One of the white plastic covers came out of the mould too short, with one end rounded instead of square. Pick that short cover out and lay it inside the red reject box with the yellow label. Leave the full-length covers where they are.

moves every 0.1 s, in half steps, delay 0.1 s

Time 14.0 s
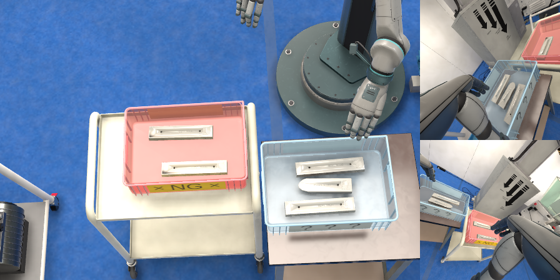C567 R501874500500600500454500411093t515490622i521603619m504605623r487605619l472601598e492812607 L562906434500600500546500589093t515510622i521397619m504395623r487394619l472398598e575807523

hold
L499500498
L496504495e505498493
L489510491e514496483
L483514483497500500500e522494470
L475518477496498501500e530494458
L468518472494498502500e541496449
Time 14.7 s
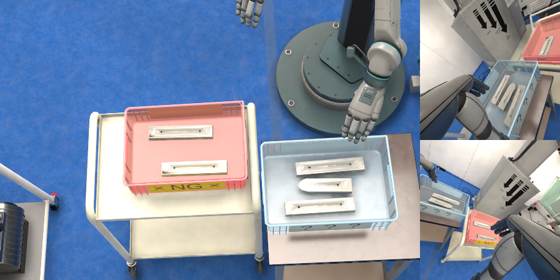C567 R501874500500600500454500411093t515490622i521603619m504605623r487605619l472601598e492812607 L560908432500600499546501589093t515510622i521397619m504395623r487394619l472398598e578806519

L461518467494496502500e548500440
L457514466495494504500e554504434
L454508463494490505500e563510429
L456498461494486508500e572516427
L460490460495484510500e576524429
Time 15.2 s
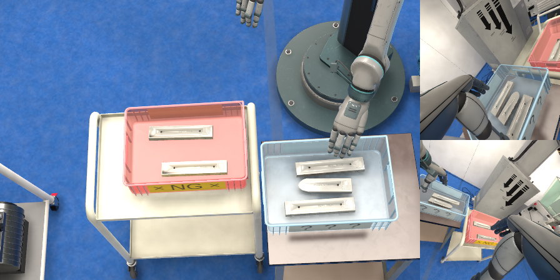C567 R501874500500600500454500411093t515490622i521603619m504605623r487605619l472601598e492812607 L549912423497600494541507591093t515510622i521397619m504395623r487394619l472398598e590807503

L470480457497482508500e571532436
L482476458499478508500e571538438
L493474461502476509500e568540447
L503474463504476507500e561542455
L512476465505478506500e555542463
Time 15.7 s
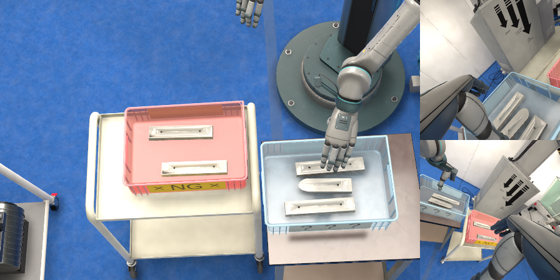C567 R501874500500600500454500411093t515490622i521603619m504605623r487605619l472601598e492812607 L542907412490599492522510597093t515510622i521397619m504395623r487394619l472398598e610816485

L518480471505482506500e546538471
L520484477507484505500e538532477
L517486483505488503500e528526484
L512492490504492502500e518518490
L506496495e509510495
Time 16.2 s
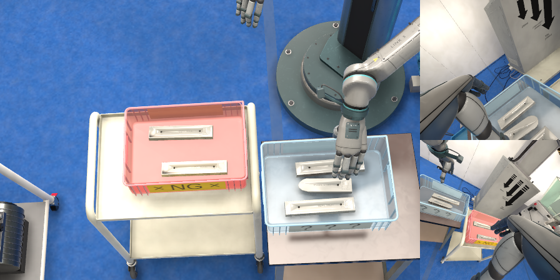C567 R501874500500600500454500411093t515490622i521603619m504605623r487605619l472601598e492812607 L546902405486599496504505600093t515510622i521397619m504395623r487394619l472398598e622826478

L502500499500498500500e502502499
L500500500
hold
hold
R500504500 L500502500
R500514500e500514500 L500514500e500514500
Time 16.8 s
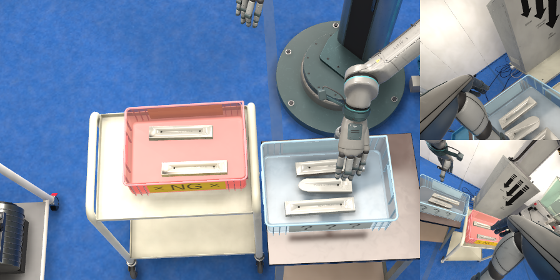C567 R501874500500600500454500411093t515490622i521603619m504605623r487605619l472601598e492812607 L547901404486599496502504600093t515510622i521397619m504395623r487394619l472398598e623827477

R500528500e500530500 L500530500e500530500
R500542500e500540500 L500542500e500540500
R499550498e499542498 L500552500e499544498
R500548500e499542498 L500550500e499542498
R500546500e499542498 L500546500e499542498
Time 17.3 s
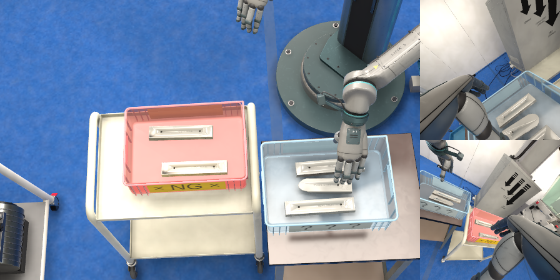C567 R501883500500600500454500411093t515490622i521603619m504605623r487605619l472601598e492820607 L547910404486599496502504600093t515510622i521397619m504395623r487394619l472398598e623835477

R500540500e500540500 L500538500e500540500
R500536500e501540502 L500536500e501538502
R500540500e500542500 L500540500e500540500
R500540500e500540500 L500540500e500540500
R500532500e501538502 L500532500e503540500
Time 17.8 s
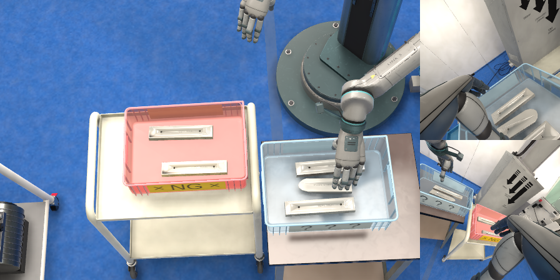C567 R501895500500600500454500411093t515490622i521603619m504605623r487605619l472601598e492831607 L547922404486599496502504600093t515510622i521397619m504395623r487394619l472398598e623846477

R500516500e503530503 L500518500e504530502
L500504500
hold
hold
hold
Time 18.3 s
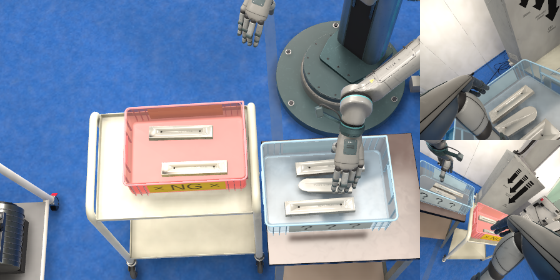C567 R501899500500600500454500411093t515490622i521603619m504605623r487605619l472601598e492837607 L547926404486599496502504600093t515510622i521397619m504395623r487394619l472398598e623852477

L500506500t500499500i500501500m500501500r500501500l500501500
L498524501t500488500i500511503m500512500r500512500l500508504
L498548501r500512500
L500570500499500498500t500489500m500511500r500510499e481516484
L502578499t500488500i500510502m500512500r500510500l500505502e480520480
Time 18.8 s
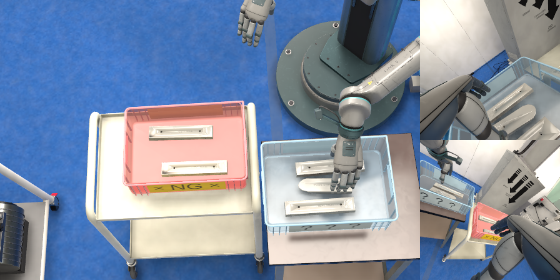C567 R501899500500600500454500411093t515490622i521603619m504605623r487605619l472601598e492837607 L547932404486599496502504600081t515501622i521405621m504404623r488404620l472405602e621853476

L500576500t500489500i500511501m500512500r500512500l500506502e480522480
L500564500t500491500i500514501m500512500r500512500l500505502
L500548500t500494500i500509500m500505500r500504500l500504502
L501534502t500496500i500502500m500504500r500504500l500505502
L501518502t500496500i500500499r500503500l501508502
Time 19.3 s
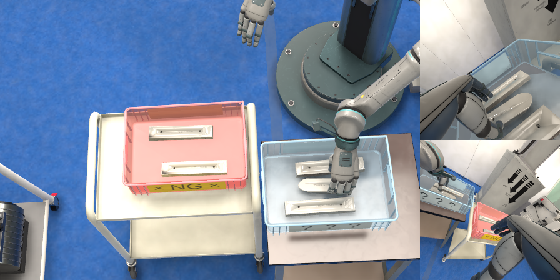C567 R501899500500600500454500411093t515490622i521603619m504605623r487605619l472601598e492837607 L547950404487599496502505600050t515486622i521422623m504421623r488419619l472412605e616858471

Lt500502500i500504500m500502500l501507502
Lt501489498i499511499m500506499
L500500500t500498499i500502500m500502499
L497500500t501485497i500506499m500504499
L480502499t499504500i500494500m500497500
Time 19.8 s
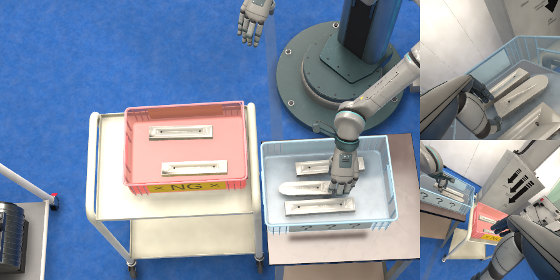C567 R501899500500600500454500411093t515490622i521603619m504605623r487605619l472601598e492837607 L547952404487599495502505600036t516478621i521429623m504426622r488422620l473420607e615859471

L465504499t499505501m500497501
L462504499
L466504500
L480502499
hold
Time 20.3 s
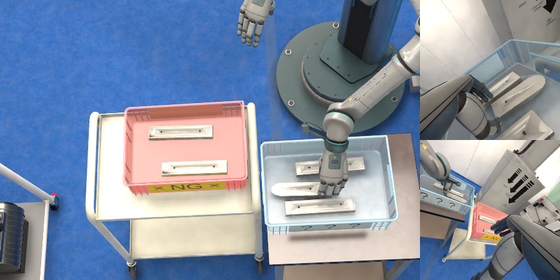C567 R501899500500600500454500411093t515490622i521603619m504605623r487605619l472601598e492837607 L539953404487599495502505600043t515481622i521423623m504423623r488422620l473421607e608859470

L500500500
hold
L497500500
L485500497501498502500
L470500496
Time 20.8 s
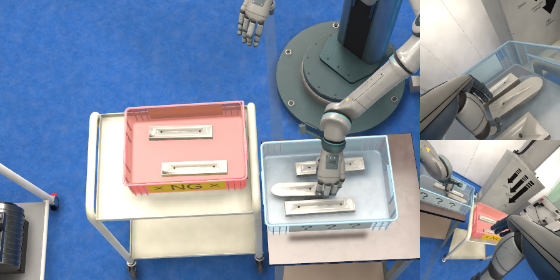C567 R501899500500600500454500411093t515490622i521603619m504605623r487605619l472601598e492837607 L538953404487599496502505600044t515482622i521423623m504423623r488422620l473421607e607859470

L462498496500498500500e470510496
L458498497
L463500497
L470500496500498500500
L483500499
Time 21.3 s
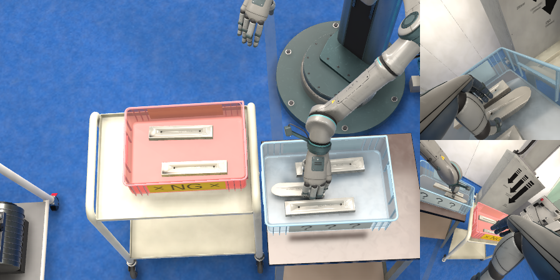C567 R501899500500600500454500411093t515490622i521603619m504605623r487605619l472601598e492837607 L528953403487599496501504600044t515482622i521423623m504423623r488422620l473421607e599862469

hold
hold
hold
L500502500
L500506500
L500510500502502499500
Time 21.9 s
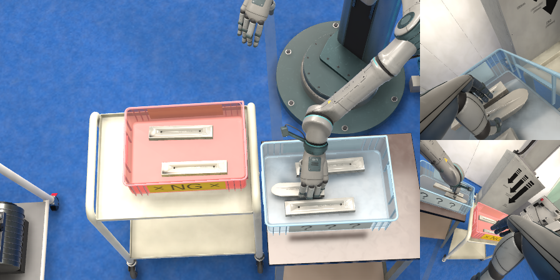C567 R501899500500600500454500411093t515490622i521603619m504605623r487605619l472601598e492837607 L526954403486599496500504600044t515482622i521423623m504423623r488422620l473421607e596862469

L499510498
L497510500
L498510501
L501510502
L500510500
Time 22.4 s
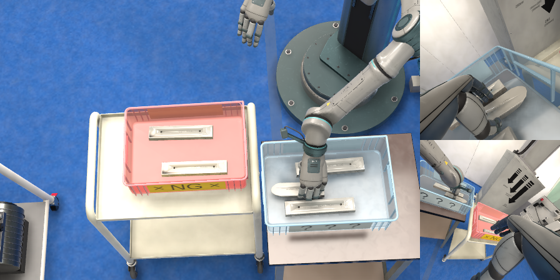C567 R501899500500600500454500411093t515490622i521603619m504605623r487605619l472601598e492837607 L526956403487599496501504600044t515482622i521423623m504423623r488422620l473421607e595863469

L500510500
L500510500
L500510500
L500510500
L500512500
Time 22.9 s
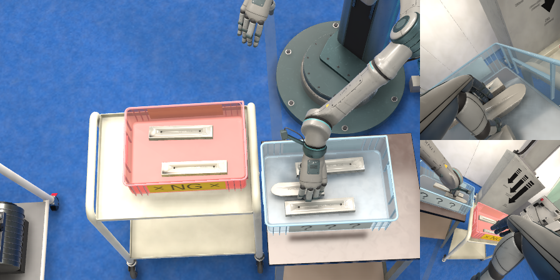C567 R501899500500600500454500411093t515490622i521603619m504605623r487605619l472601598e492837607 L526959403487599496501504600044t515482622i521423623m504423623r488422620l473421607e594865469

L500512500
L500508500
hold
hold
Lt500495500i500505500m500506500r500505500l500505501
hold
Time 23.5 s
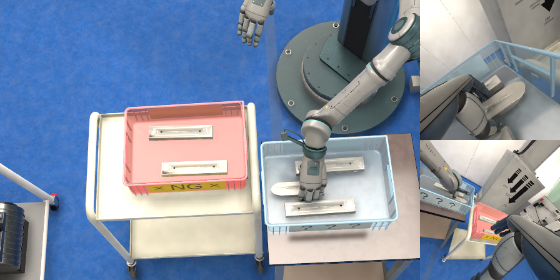C567 R501899500500600500454500411093t515490622i521603619m504605623r487605619l472601598e492837607 L526961403487599496501504600043t515481622i521423623m504423623r488423620l473421607e593865468

Lt500495500m500506500r500505500l500505501
Lt501495499i500499500m500501499r500504500l500504500
Lt501488497i500503500m500502499
Lt501481495i500507499m500504498
L500496500t500481495i500509499m500506498r500503499
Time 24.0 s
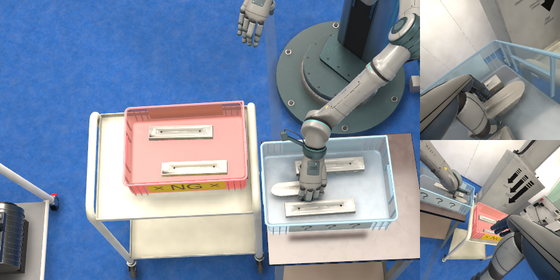C567 R501899500500600500454500411093t515490622i521603619m504605623r487605619l472601598e492837607 L526961403487599496501504600038t516479622i521425623m504426623r487428620l473428608e593865468

R498500504 L500480500i500510499m500507498r500504499l499501500e513494499
R495500507e488508508 L500458500e521486503
R492500512e481514511 L502432499r500503499e526474509
R489500518e482516519 L500412500e527466513
R487498522e486514523 L492404507e523464517
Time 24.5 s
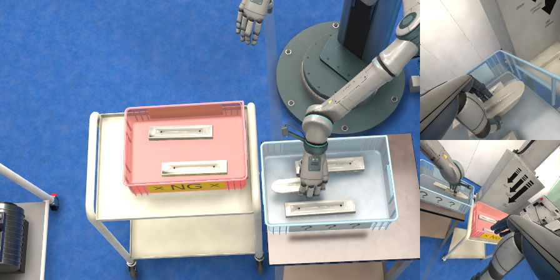C567 R499899502500600500454500411093t515490622i521603619m504605623r487605619l472601598e490839609 L526949403487599496501504600037t516478622i521426623m504427623r487428619l472429608e597862469

R484500524e483518526 L478404517e511466519
R483500526e478522527 L451424532500502500500e484474519
R481502527e480522528 L423448543e456482520
R480502525 L409476550500504500500e436494518
R481500524e487518525 L403492553t499482495r501502500e426502519
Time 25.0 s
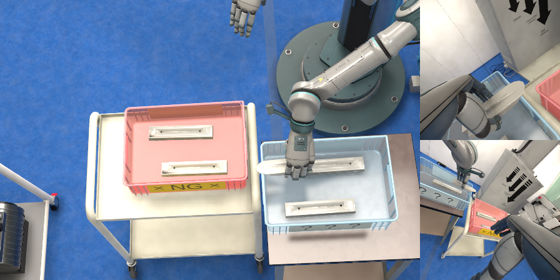C567 R495899509500600500454499411093t515490622i521603619m504605623r487605619l472601598e485844616 L513929410487599496502504600037t516478622i521426623m504427623r487428619l472429608e596854474

R486498520e484522522 L405500553500504500500e426508519
R489500518e486520517 L408500553500504500500e429512522
R491502514 L405500556500504500500e427518526
R492502509 L405498556500504500500e427524529
L405500556500504500500e428530530
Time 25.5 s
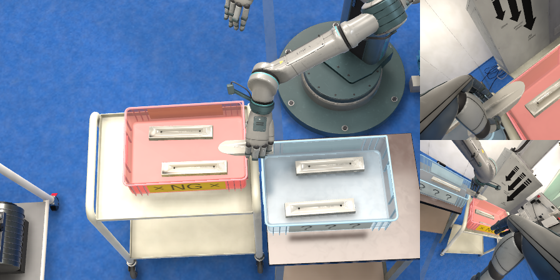C567 R491899514500600500454500411093t515490622i521603619m504605623r487605619l472601598e481849622 L487929425487599497506504600037t515478622i521426623m504427623r488427619l472429608e576857480

L410504555500504500500e431536531
L418514549498504501500e437540531
L429526543
L451538529
L473542518
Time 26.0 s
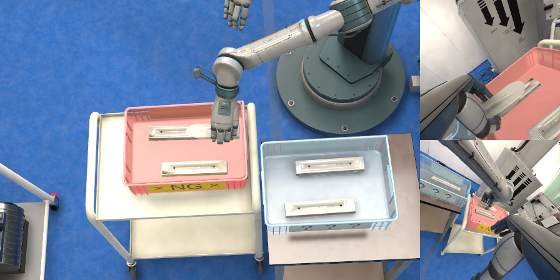C567 R491899514500600500454500411093t515490622i521603619m504605623r487605619l472601598e481849622 L465933439487599497509504600037t515478622i521426623m504427623r488427619l472429608e557867489

L490526506
hold
hold
hold
L502528496
L503556495
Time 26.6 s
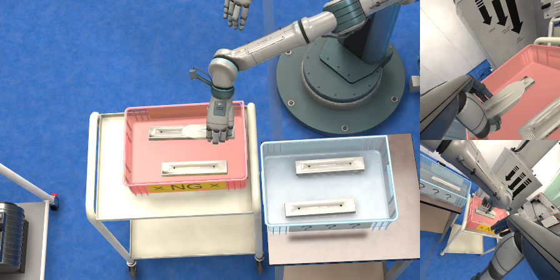C567 R491899514500600500454500411093t515490622i521603619m504605623r487605619l472601598e481849622 L463938440487599497508504600037t515478622i521426623m504427623r488427620l472429608e554872491

R500500500 L502572496
L500572497e492538494
L503568500
L503560500
L501548502
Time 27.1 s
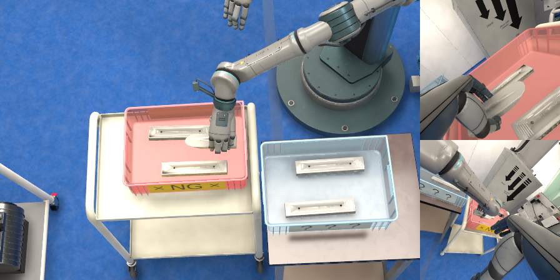C567 R491899514500600500454500411093t515490622i521603619m504605623r487605619l472601598e481849622 L464956439487599497508504600037t515478622i521426623m504427623r488427620l472429608e551880490

L500540500
L498530501
L498522501
hold
L500502500
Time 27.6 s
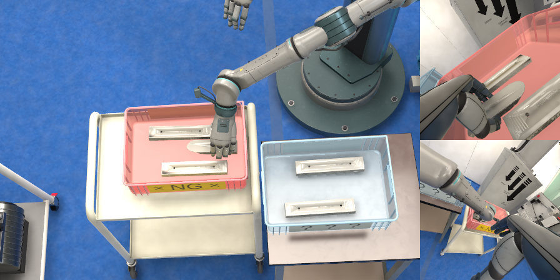C567 R491899514500600500454500411093t515490622i521603619m504605623r487605619l472601598e481849622 L463966439487599497509504600037t515478622i521426623m504427623r488427620l472429608e549886491

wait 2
Lt499491498i500505499m501503499r500502500
Lt500501500i500501500m500501500r500501500
L500500500t500502500i500498500m500498500r500498500l500498500
Lt500504500i500496500m500496500r500495500l500496500
Lt500506500i500493500m500493500r500492500l500489499
Li500495500m500495500l500490499
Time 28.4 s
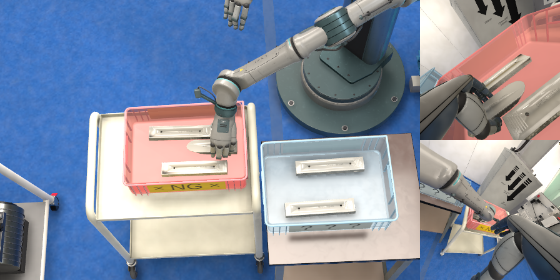C567 R491899514500600500454500411093t515490622i521603619m504605623r487605619l472601598e481849622 L463966440487599497508504600044t515482622i521423623m504423623r488424620l472426608e549886491

Lt500503500i500498500
hold
L500490500
L500474500
L500452500
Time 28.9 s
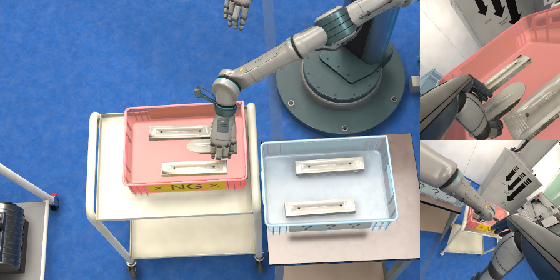C567 R491899514500600500454500411093t515490622i521603619m504605623r487605619l472601598e481849622 L463964439486599497508504600051t515486622i521419623m504419623r488419620l472417606e549886491

L497432503
L498418504e515460495
L500410503502500499500e517458496
L504408499e517454498
L510408499e523450499
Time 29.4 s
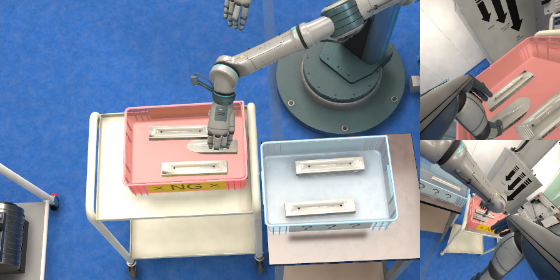C567 R491899514500600500454500411093t515490622i521603619m504605623r487605619l472601598e481849622 L463943440486599497508504600052t515486622i521419623m504419623r488419620l472417606e553875490

L524420497e532448494
L540434497e545442490
L548450498
L547464496
L533480498
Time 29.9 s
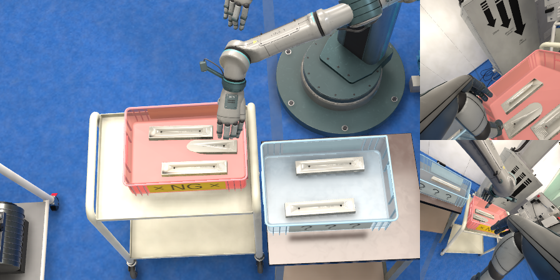C567 R491899514500600500454500411093t515490622i521603619m504605623r487605619l472601598e481849622 L473925439486599497508504600052t515486622i521419623m504419623r488419620l472417606e563860488

L514492498
L502500499
hold
hold
hold
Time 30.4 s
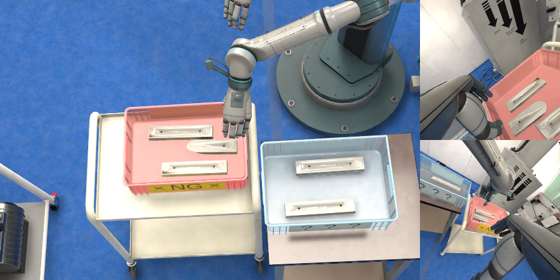C567 R491899514500600500454500411093t515490622i521603619m504605623r487605619l472601598e481849622 L475923439487599497508504600052t515486622i521419623m504419623r488419620l472417606e567856488

hold
hold
hold
hold
hold
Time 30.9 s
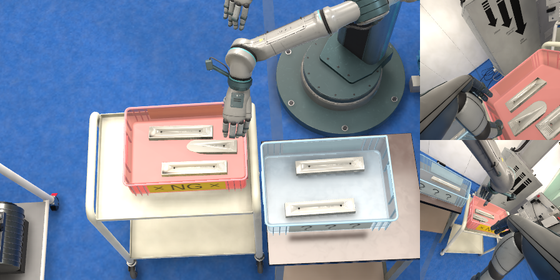C567 R491899514500600500454500411093t515490622i521603619m504605623r487605619l472601598e481849622 L475923439487599497508504600052t515486622i521419623m504419623r488419620l472417606e566856488

hold
hold
hold
hold
hold
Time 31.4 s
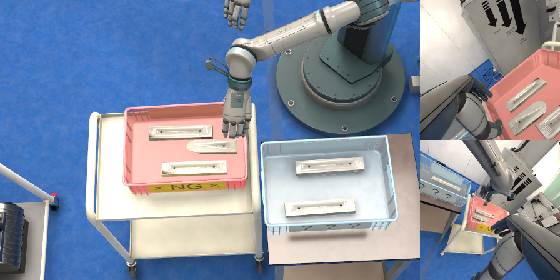C567 R491899514500600500454500411093t515490622i521603619m504605623r487605619l472601598e481849622 L475923439487599497508504600052t515486622i521419623m504419623r488419620l472417606e566856488

done
